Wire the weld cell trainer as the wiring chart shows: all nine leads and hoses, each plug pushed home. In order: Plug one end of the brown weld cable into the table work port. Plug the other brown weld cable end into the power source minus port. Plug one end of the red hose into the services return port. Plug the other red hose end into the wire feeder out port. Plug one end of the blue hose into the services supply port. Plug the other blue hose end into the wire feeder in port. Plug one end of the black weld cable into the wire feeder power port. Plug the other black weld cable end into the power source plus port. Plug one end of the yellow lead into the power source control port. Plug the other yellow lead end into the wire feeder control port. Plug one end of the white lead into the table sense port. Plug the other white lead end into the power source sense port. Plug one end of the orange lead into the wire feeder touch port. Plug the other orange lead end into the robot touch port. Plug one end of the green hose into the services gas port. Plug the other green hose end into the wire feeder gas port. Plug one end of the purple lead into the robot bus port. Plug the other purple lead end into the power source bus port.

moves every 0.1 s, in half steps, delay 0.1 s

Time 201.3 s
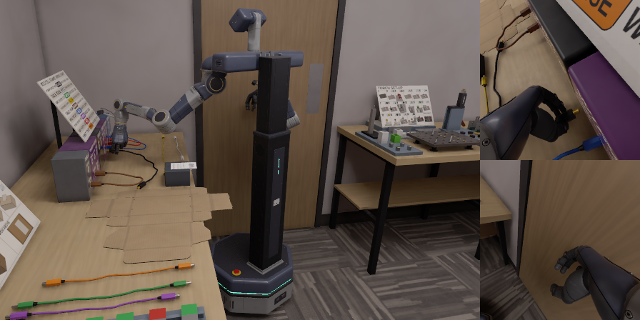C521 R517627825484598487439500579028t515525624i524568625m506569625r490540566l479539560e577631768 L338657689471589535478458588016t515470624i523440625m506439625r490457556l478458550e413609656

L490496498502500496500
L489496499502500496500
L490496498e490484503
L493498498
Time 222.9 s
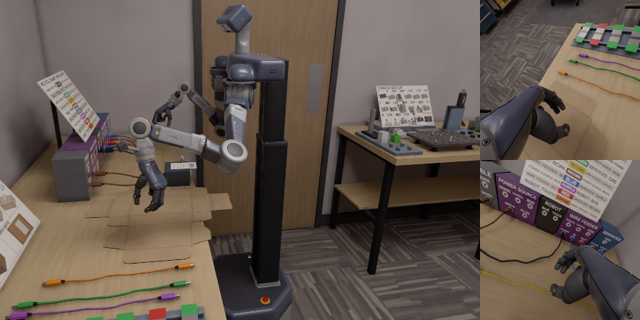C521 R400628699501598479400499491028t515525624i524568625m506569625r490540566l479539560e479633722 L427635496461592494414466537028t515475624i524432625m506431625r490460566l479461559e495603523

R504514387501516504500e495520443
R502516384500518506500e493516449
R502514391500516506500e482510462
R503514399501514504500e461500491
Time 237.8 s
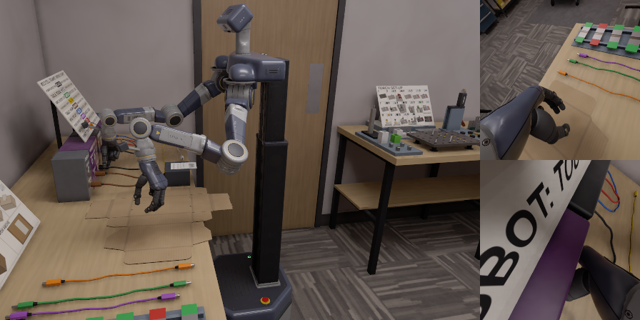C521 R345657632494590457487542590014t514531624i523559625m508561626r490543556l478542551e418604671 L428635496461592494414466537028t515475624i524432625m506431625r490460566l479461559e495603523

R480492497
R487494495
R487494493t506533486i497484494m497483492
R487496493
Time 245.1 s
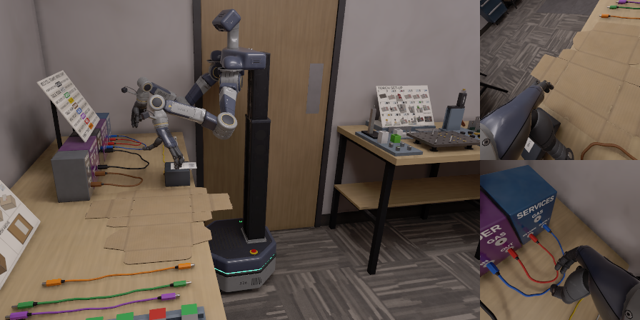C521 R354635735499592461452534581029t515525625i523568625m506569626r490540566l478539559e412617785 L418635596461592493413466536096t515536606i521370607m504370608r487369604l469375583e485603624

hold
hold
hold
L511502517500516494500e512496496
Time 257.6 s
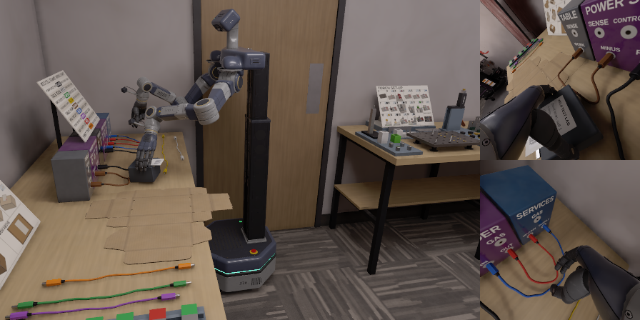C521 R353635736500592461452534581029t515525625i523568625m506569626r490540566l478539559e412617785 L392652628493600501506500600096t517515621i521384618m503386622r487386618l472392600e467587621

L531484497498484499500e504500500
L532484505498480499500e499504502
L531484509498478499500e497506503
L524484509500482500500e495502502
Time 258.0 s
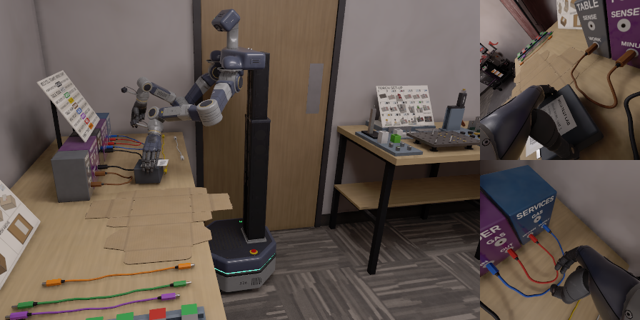C521 R353635736500592461452534581029t515525625i523568625m506569626r490540566l478539559e412617785 L398653626493600500494500600096t517515621i521384618m503386622r487385618l472392600e470588620

L519484507500488500500e495500502
L512484507500492500500e495500502
Le493498502
L505484504
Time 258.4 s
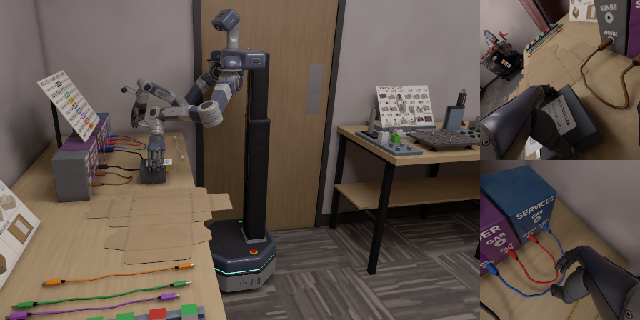C521 R353635736500592461452534581029t515525625i523568625m506569626r490540566l478539559e412617785 L402652627493600499483500599096t517515621i521384618m503386622r487385618l472392600e470589620

L503482503498500499500
L503482503
L503484503
hold
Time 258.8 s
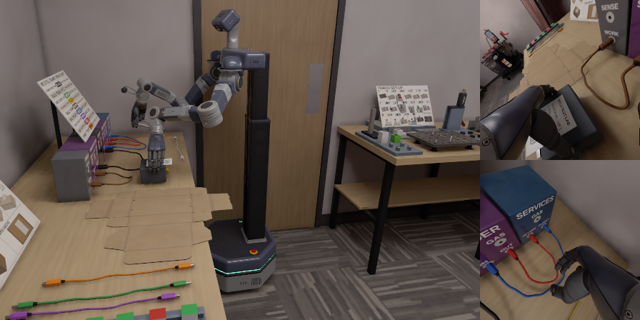C521 R353635736500592461452534581029t515525625i523568625m506569626r490540566l478539559e412617785 L402652627493600499483500599096t518515621i521384618m503386622r487385618l472392600e470589620

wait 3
L504482506
hold
L505482504
hold
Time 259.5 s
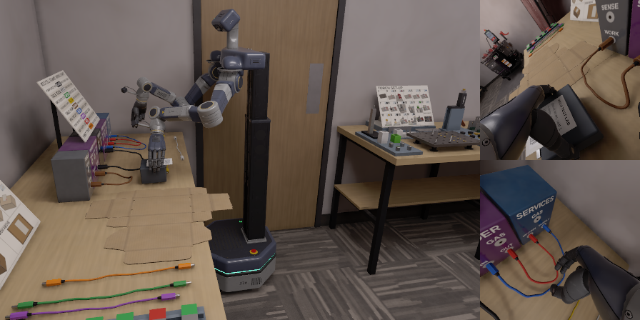C521 R353635736500592461452534581029t515525625i523568625m506569626r490540566l478539559e412617785 L402652628493600499483500599096t518515621i521384618m503386622r487385618l472392600e470589620

hold
hold
L497488509498502499500
L488492515498504499500e479498505
L483494523500508500500e476500508
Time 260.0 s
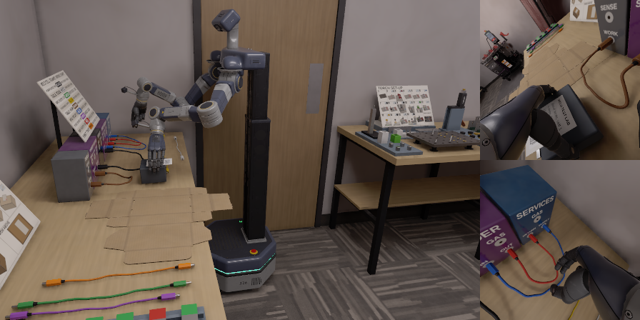C521 R353635736500592461452534581029t515525625i523568625m506569626r490540566l478539559e412617785 L402653628494600499484500599096t518515621i521384618m503386622r487385618l472392600e470590621

L481492527500512500500e478498507
L482490532500520500500e482494504
L484490537500526500500e487490501
L485488539502530501500t498463503i500522507e492490499
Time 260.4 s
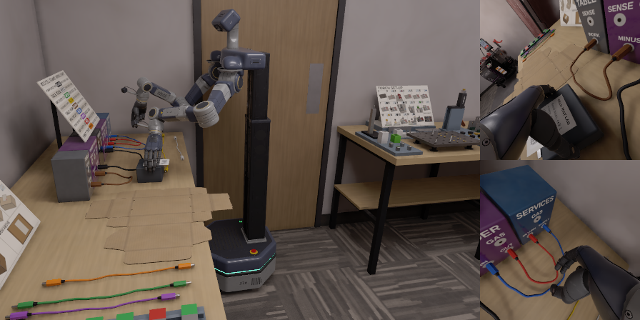C521 R353635736500592461452534581029t515525625i523568625m506569626r490540566l478539559e412617785 L397654633494600499495501600096t518514621i520383617m503385621r486385618l472392600e466590622

L488488538502532501500e494488498
L487488536502532501500e494488498
L484488530503532499500e494486498
L480486520501534498500e497484497
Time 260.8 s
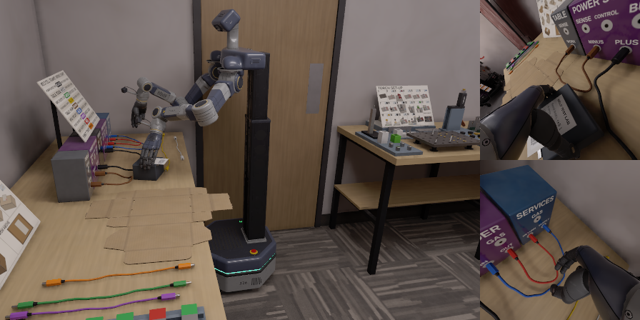C521 R353635736500592461452534581029t515525625i523568625m506569626r490540566l478539559e412617785 L394654640493600500517501599096t519514621i520383617m503385621r486385618l472393600e465588622

L474488512502534501500e500482496
L474490507502532501500e502482494
L478490502502530501500e505482493
L485490494502520501500e507486494
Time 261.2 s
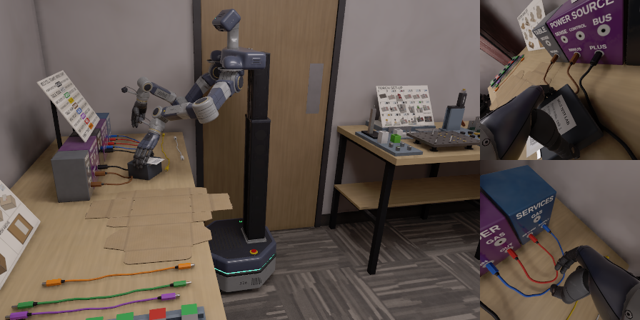C521 R354635736499592461452534581029t515525625i523568625m506569626r490540566l478539559e412617785 L389654641494600501539501592096t518514621i519383617m502385621r486385618l471392600e465585621

L495490483e513494494
L505488474503498499500e515496495
L514488467500488500500e513492494
L516488461498482499500e508496496
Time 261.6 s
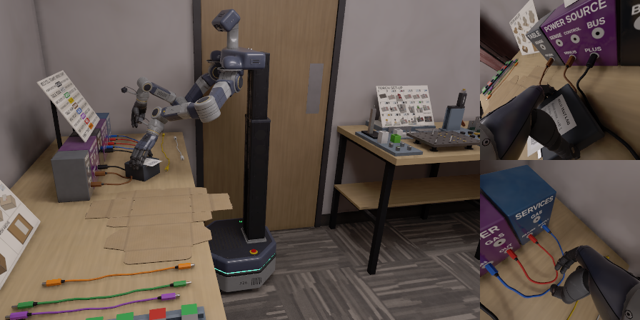C521 R353635736500592460452535581029t515525625i523568625m506569626r490540566l478539559e412617785 L388654638494600503543500590096t519514621i521383618m504385622r487385618l472393600e467584620

L515488459498476499500e503500499
L512488462500470500500e492502504
L509490465498466499500e485506507
L505490468498464499500e478504509
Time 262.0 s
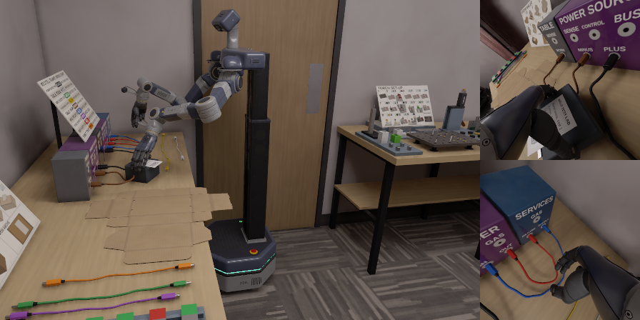C521 R353635736499592460452535581029t515525625i523568625m506569626r490540566l478539559e412617785 L389654632493600503528499596096t519515621i522384618m504386622r488385618l472393601e468584619

L505490470498464499500e478504509
L504490472498464499500e474506512
L503490474498464499500e472506513
L500490477498464499500e467506515
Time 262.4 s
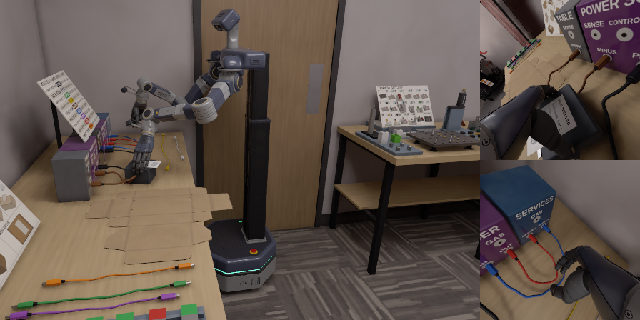C521 R353635736500592460452535581029t515525625i523568625m506569626r490540566l478539559e412617785 L388654627493600501505500600096t518515621i522384618m504386622r488385618l472393601e464586621

L497490480498464499500e461506518
L495488483498464499500e461504520
L495488485499464497500t501463503r500508503e460504521
L495490490501470498500t499463503e465502519
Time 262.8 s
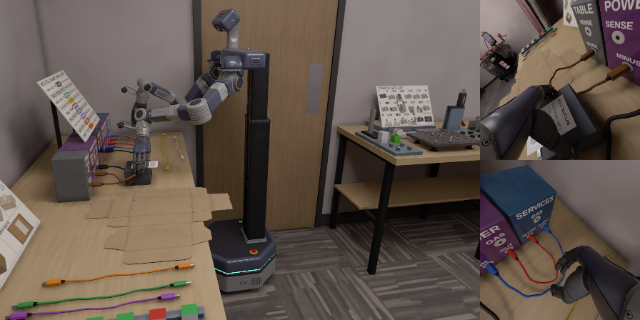C521 R353635736500592461452534581029t515525625i523568625m506569626r490540566l478539559e412617785 L386654624493600498481500598096t517515621i522384618m504385622r488385618l472393600e458588625

L499490491500476500500e474500514
L503488492498484499500e481498510
L505490493498490499500e487498506
L507488494500492500500t502463503r500509503e492498504
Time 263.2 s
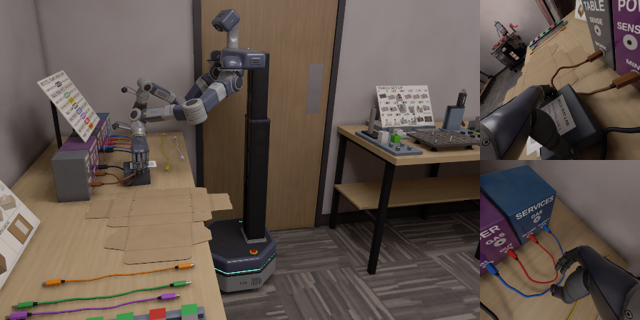C521 R353635736500592460452535581029t515525625i523568625m506569626r490540566l478539559e412617785 L384654623494600497470501595096t515514621i522384618m504385622r488385618l472393600e453589628

L507488494e495496502
Le493494502
hold
hold
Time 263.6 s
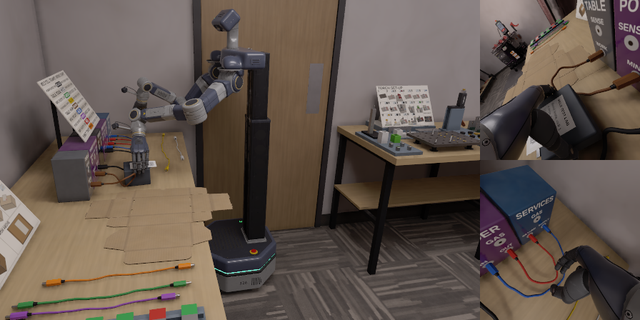C521 R353635736500592460452535581029t515525625i523568625m506569626r490540566l478539559e412617785 L384654623493600497469500595096t515514621i521384618m504385622r488385618l472393600e453589628

Lt504463503
hold
L503486497500490500500
L498484499500484500500
L493482506501482498500
L491480514501486498500t500463503
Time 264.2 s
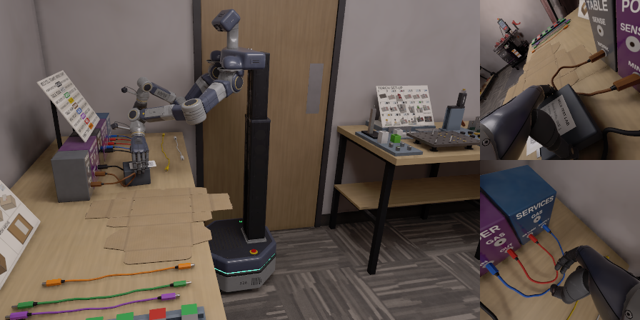C521 R353635736500592461452534581029t515525625i523568625m506569626r490540566l478539559e412617785 L384654623493600497465500594096t516514621i521384618m504385622r488385618l472393600e451589629

L490480522
L491482531500500500500
L489482536501508503500e481494510
L485484539501514503500e486494508
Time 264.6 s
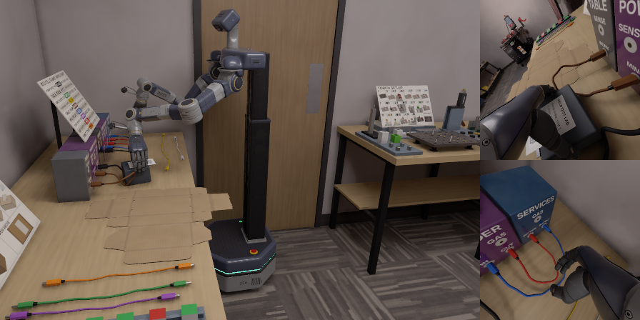C521 R353635735500592461452534581029t515525625i523568625m506569626r490540566l478539559e412617785 L382654626495600496461501592096t516514621i520383617m503384621r487384617l471393600e447589631

L483486539502518501500e486494508
L484488537502518501500e489494507
L488486532501516503500e492494504
L493486525501514503500e493496502
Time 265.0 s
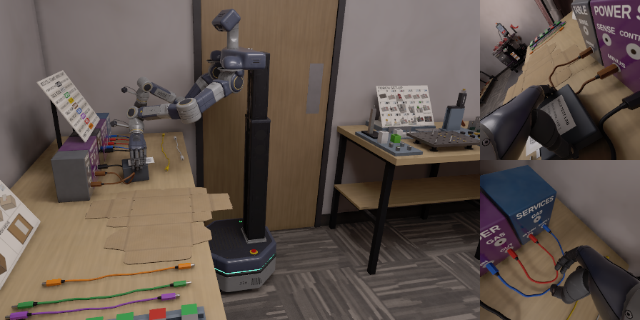C521 R353635736500592461452534581029t515525625i523568625m506569626r490540566l478539559e412617785 L379654633494600497471501596096t516513621i520383617m502384621r486384617l471393600e446589633

L496486518502510501500e493494502
Le496494500
L499486508
hold
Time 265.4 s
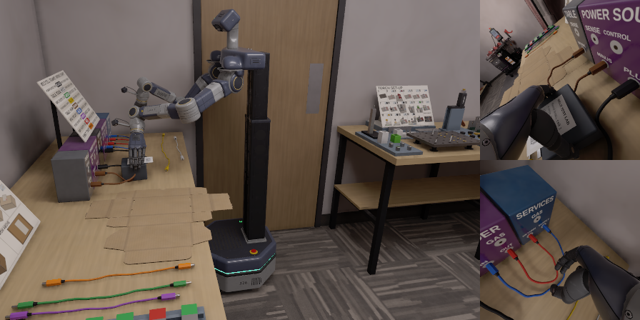C521 R353635736500592461452534581029t515525625i523568625m506569626r490540566l478539559e412617785 L378654636494600498477501597096t518514622i520383617m503385621r486385618l471393600e445589633

hold
hold
L496486505502510501500
L492486504502520501500
L489488500502526501500
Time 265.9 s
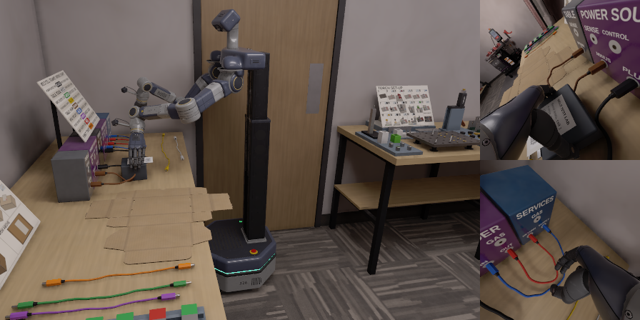C521 R353635736499592461452534581029t515525625i523568625m506569626r490540566l478539559e412617785 L377654637494600498479501598096t518514622i520383617m502385621r486385618l471393600e445589633

L487490495502528501500e509488488
L486490491502528501500e511488487
L488490487502526501500e516490485
L492492482502520501500e514490486
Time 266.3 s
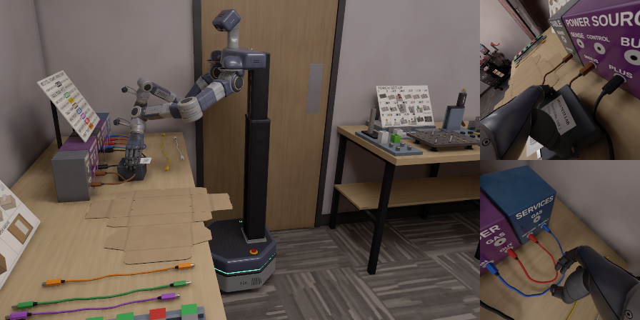C521 R354635736499592460452534581029t515525625i523568625m506569626r490540566l478539559e412617785 L375654635494600499497501600096t518514622i519383617m502385621r485385618l471393600e447588631

L494494481501512503500e510490489
L495496483e509496493
L496496488502504501500e506498496
L495498490e503500499
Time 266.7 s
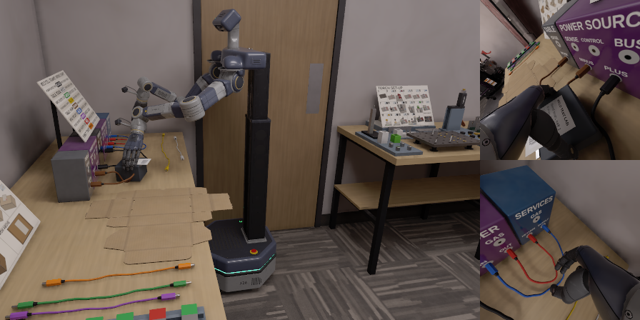C521 R354635736499592460452535581029t515525625i523568625m506569626r490540566l478539559e412617785 L375654633494600499505501600096t515514621i519383617m502385621r485385618l471393600e450587629

Lt502463503m503514502r503508502l500501500e500502500
Le501498498
hold
Lt503463503r502506502l499499499
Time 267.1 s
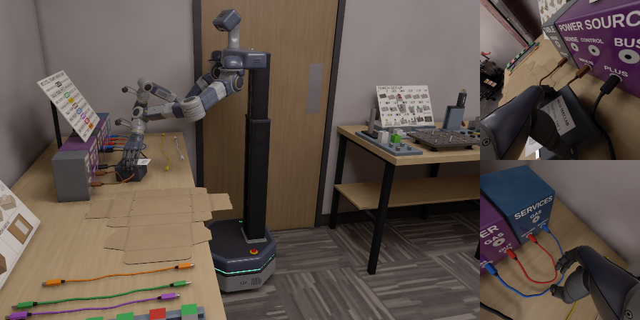C521 R354635736499592460452535581029t515525625i523568625m506569626r490540566l478539559e412617785 L375654633494600499506501600096t515514621i519383618m502385621r486385617l472394601e450587629

Lt501463503m502514502l500499500
hold
hold
L496490492
